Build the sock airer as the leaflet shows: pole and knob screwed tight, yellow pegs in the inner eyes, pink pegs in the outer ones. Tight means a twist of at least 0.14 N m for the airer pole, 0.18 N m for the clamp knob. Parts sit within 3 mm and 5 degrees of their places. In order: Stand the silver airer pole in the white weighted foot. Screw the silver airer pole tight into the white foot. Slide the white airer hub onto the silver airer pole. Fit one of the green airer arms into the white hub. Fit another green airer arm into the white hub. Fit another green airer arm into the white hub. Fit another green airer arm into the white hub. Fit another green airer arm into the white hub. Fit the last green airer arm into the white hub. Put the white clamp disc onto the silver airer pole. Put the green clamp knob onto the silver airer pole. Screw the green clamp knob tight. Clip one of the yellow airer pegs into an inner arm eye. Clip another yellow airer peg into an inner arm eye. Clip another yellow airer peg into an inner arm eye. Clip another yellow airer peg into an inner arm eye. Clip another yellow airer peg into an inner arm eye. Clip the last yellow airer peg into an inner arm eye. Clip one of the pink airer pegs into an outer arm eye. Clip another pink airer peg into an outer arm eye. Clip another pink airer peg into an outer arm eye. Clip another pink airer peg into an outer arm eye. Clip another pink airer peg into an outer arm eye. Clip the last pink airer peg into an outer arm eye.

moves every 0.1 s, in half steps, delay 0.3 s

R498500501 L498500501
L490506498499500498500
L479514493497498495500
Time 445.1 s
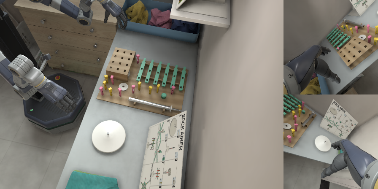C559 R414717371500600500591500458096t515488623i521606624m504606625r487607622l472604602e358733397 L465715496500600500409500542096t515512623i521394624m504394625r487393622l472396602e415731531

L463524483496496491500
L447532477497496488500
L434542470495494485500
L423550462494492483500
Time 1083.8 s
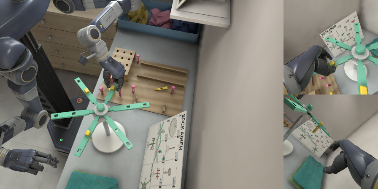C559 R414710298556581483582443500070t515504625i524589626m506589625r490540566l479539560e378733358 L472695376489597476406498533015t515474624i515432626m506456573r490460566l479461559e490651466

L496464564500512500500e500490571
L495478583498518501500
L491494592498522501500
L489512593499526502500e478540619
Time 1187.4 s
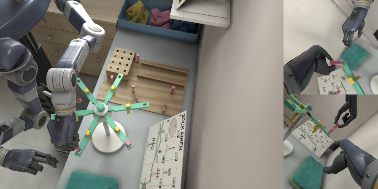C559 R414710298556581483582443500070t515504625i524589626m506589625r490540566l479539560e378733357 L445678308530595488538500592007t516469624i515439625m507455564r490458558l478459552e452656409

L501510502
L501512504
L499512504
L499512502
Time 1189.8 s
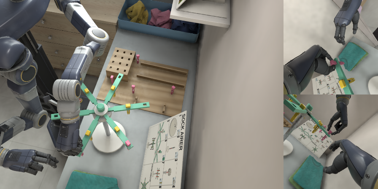C559 R414710298556581483582443500070t515504625i524589626m506589625r490540566l479539560e378732358 L445692308530595488538500593007t516469624i515439625m507455564r490458558l479459552e455663411

L499506502
L499506502
L499500502
hold
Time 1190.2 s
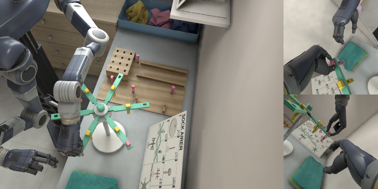C559 R414710298556581483582443500070t515504625i524589626m506589625r490540566l479539560e378732358 L445694308530595488538500592007t515469624i515439625m507455564r490458558l479459552e455665411

hold
hold
hold
hold
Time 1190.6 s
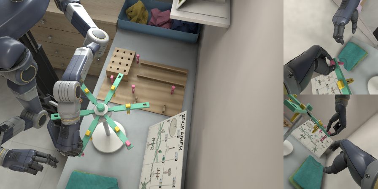C559 R414710298556581483582443500070t515504625i524589626m506589625r490540566l479539560e379732358 L445694308530595488538500593007t515469624i515439625m507455564r490458558l479459552e455665411

Lt500494498i501506498
Lt500497499i501503499
Lt500501500i500499500
Lt500502500i500498500
Lt500503500i499497500
Lt500504500i499496500
Lt500505500i499493500m500501503r500501503l500501503
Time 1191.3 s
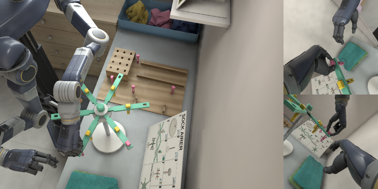C559 R414710298556581483582443500070t515504625i524589626m506589625r490540566l479539560e378732358 L445694308530595488538500593008t515470624i516438625m507455564r490458558l479459552e455665411

Lt500506500i500494500m500500506r500501505l500501504
Li500497500m500500506r500501506l500501505
Lt501504500m500500506r500501505l500501504
Lt501503501l500501503
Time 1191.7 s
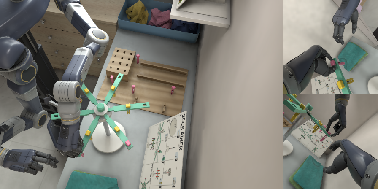C559 R414710298556581483582443500070t515504625i524589626m506589625r490540566l479539560e378732358 L445694308530595488538500592015t515474624i515433625m507456565r490458558l479459552e455665411

Lt501502501m500501503l500501502
Lr500500501
hold
Lt500499500
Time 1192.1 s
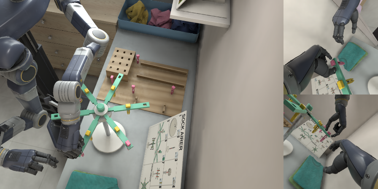C559 R414710298556581483582443500070t515504625i524589626m506589625r490540566l479539560e378732358 L445694308530595488538500592021t515479624i515430625m507456573r490460565l479461559e455665411

Lt500501500i500498500
L502492506t501501500
L503478512
L505460524499496502500t501500500
L509448537499494502500t499499500
L519446557497490505500t499499500
L525454578496484507500
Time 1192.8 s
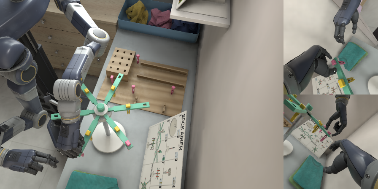C559 R414710298556581483582443500070t515504625i524589626m506589625r490540566l479539560e379732358 L445692309530595488538500593023t516480625i515428625m507457574r490460566l479461559e456664411

L531468591496478509500e568504563
L532476595496474509500
L530486589495472512500
L528492581495470512500
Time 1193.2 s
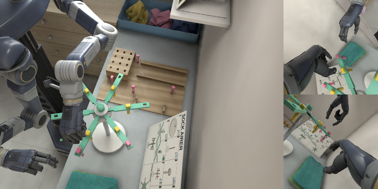C559 R414710298556581483582443500070t515504625i524589626m506589625r490540566l479539560e378732358 L449681320527595487530504595022t515479625i515428625m507457574r490460566l479461559e466663419

L528498575496468514500
L529498573496468514500
L529498573496468514500e529514556
L529496573493468512500
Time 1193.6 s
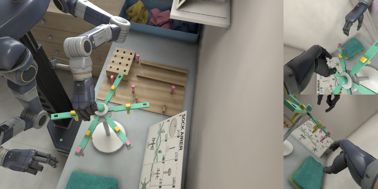C559 R414709298556581483582443500070t515504625i524589626m506589625r490540566l479539560e378733357 L455677339522597488509510599022t515479625i515428625m507457574r490460566l479461559e478666433

L531496572495468512500
L531498570495468512500
L530502568493470512500
L531506570494470514500
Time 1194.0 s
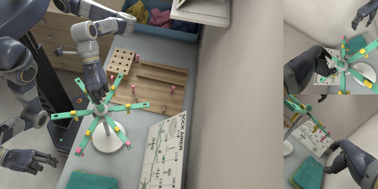C559 R414709298556581483582443500070t515504625i524589626m506589625r490540566l479539560e378733357 L462675355515598487484515598022t515479625i515428625m507457574r490460566l479461559e484670445

L533508572496468514500e510520555
L535512571495468512500
L535514571495468512500
L533514572495470512500
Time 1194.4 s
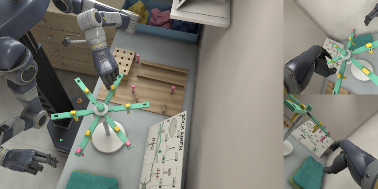C559 R414709298556581483582443500070t515504625i524589626m506589625r490540566l479539560e378733357 L469675370509598485460517590022t515479625i515428625m507457574r490460566l479461559e487675456

L535514571495470512500
L537514570493468512500e494524558
L539516568493468512500
L538520566495470512500
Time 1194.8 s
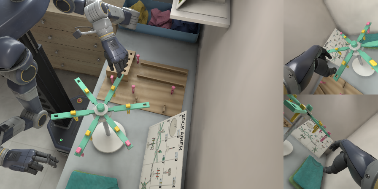C559 R414709298556581483582443500070t515504625i524589626m506589625r490540566l479539560e378732357 L477677385503598482438516577022t515479625i515428625m507457574r490460566l479461559e487681469

L535526565495470512500e483520563
L533532563493468512500e481514572
L529546556493468512500
L524564547496470514500
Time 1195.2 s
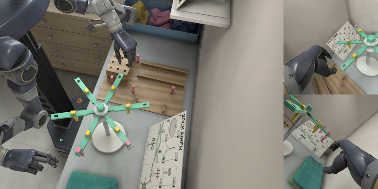C559 R414709298556581483582443500070t515504625i524589626m506589625r490540566l479539560e378733357 L485680400499597477420513559022t515479625i515428625m507457574r490460566l479461559e485688481

L519580536495472512500
L513594530495472510500e435572535
L507600523496476507500
L504602515496482507500
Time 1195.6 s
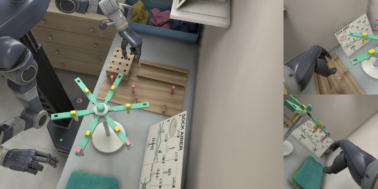C559 R414709298556581483582443500070t515504625i524589626m506589625r490540566l479539560e378733357 L492690412495596472408507538022t515479625i515428625m507457574r490460566l479461559e478696495

L503602510497488505500
L500602508499492502500
L498602507
L497602505500498500500
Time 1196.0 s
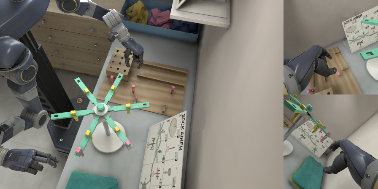C559 R414709298556581483582443500070t515504625i524589626m506589625r490540566l479539560e378732357 L494711417494594467402501521022t515479625i515428625m507457574r490460566l479461559e462712501

L497596503e420532503
L496586501
L498568501
L498548501
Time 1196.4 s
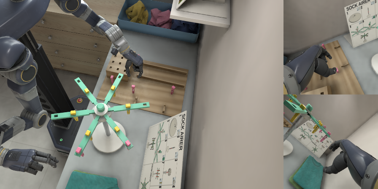C559 R414709298556581483582443500070t515504625i524589626m506589625r490540566l479539560e378732357 L494733418494594466401499517022t515479625i515428625m507457574r490460566l479461559e441725502

L499528502
L499512502
hold
hold
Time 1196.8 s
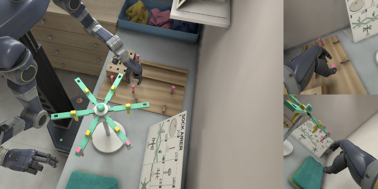C559 R414709298556581483582443500070t515504625i524589626m506589625r490540566l479539560e378732357 L494748418494594466401500517022t515479625i515428625m507457574r490460566l479461559e431728503

hold
hold
L500504500
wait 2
L498506501500496500500
L496512501
L496516501502498499500
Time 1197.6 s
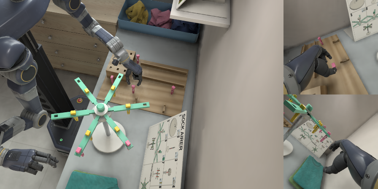C559 R414709298556581483582443500070t515504625i524589626m506589625r490540566l479539560e378732357 L494749418494594466401500517022t515479625i515428625m507457574r490460566l479461559e430728503

L498520501
L500522500
L500522500
L500520500
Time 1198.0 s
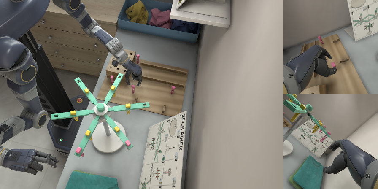C559 R414709298556581483582443500070t515504625i524589626m506589625r490540566l479539560e378732357 L493751418495594466401500515022t515479625i515428625m507457574r490460566l479461559e429728502

L501516502
hold
hold
L498502501
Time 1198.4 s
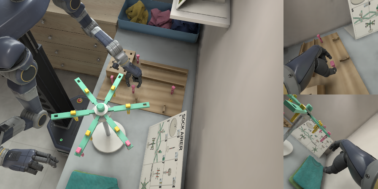C559 R414709298556581483582443500070t515504625i524589626m506589625r490540566l479539560e378732357 L494755418495594467401500515022t515479625i515428625m507457574r490460566l479461559e428728503

hold
Lt500495500i500504500
Lt500494500i500505500
Lt500494500i500505500
Lt500495500i500505500
Lt500495500i500505500
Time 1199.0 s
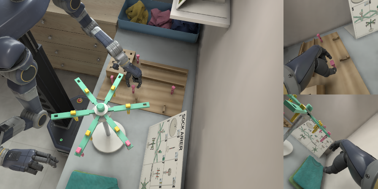C559 R414709298556581483582443500070t515504625i524589626m506589625r490540566l479539560e378732357 L494756418495594467401500515021t515478625i515429625m507457574r490460566l479461559e428728503

Lt500495500i500505500
Lt500495500i501505500
Lt500499500i500501500
Lt500495498i501505498m499500499r500500499
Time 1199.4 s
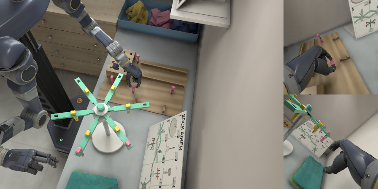C559 R414709298556581483582443500070t515504625i524589626m506589625r490540566l479539560e378732357 L494756418495594467401500515010t515471625i515435625m507457574r490460566l479461559e428728503

Lt501492497i501507497m500500497r500500497l501499498
Li501507498
Lt501492498i501507499m500500497r500500497l501500497
Lm500500497r500500497l500500498
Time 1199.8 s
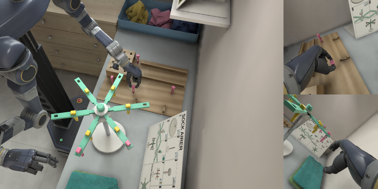C559 R414709298556581483582443500070t515504625i524589626m506589625r490540566l479539560e378732357 L494756418495594467401500515007t515469625i515437626m507457574r490460566l479461559e428728503

Li501508498m500500497l500500498
Lm500500497r500499497l500500498
hold
L500498500m500500497r500499498l500499498
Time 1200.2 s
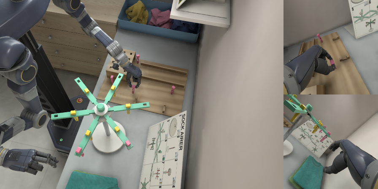C559 R414709298556581483582443500070t515504625i524589626m506589625r490540566l479539560e378732357 L494756418495594467401500515006t515468624i516437626m507457570r490460562l479461556e428728503

L501490502
L501480502
L499476502m500499499r500499499l500499499
L498476501
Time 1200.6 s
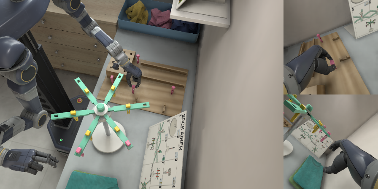C559 R414709298556581483582443500070t515504625i524589626m506589625r490540566l479539560e378732357 L494756418495594467401500515006t515468624i515438625m507456567r490459559l479460554e428728503

L499480502
L498490501
L500498500
hold
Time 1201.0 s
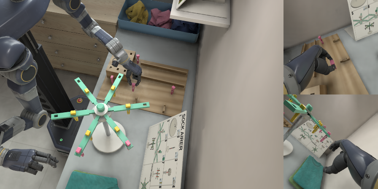C559 R414709298556581483582443500070t515504625i524589626m506589625r490540566l479539560e378732357 L494750418495594467401500515007t515468624i515438625m507456565r490458558l479459552e429728502

hold
L499488502
L499470502
L500450500500498500500e530494495
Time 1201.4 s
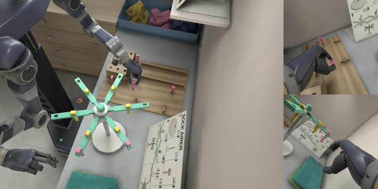C559 R414709298556581483582443500070t515504625i524589626m506589625r490540566l479539560e378732357 L494748418495594467401500515007t515468624i515438625m507456564r490458558l479459552e430728502

L501434498
L504418493500496500500e578478490
L507406488499494498500
L511402480499492498500e612450476
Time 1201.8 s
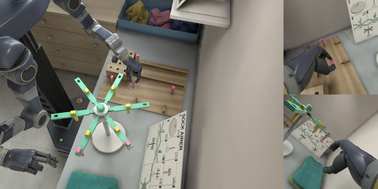C559 R414709298556581483582443500070t515504625i524589626m506589625r490540566l479539560e378732357 L494742418495594467401500514007t515468624i515438625m507456565r490458558l479459552e433728501

L516404475499490498500
L520408469499488498500
L523414464499486498500
L522414460499486498500e583424436
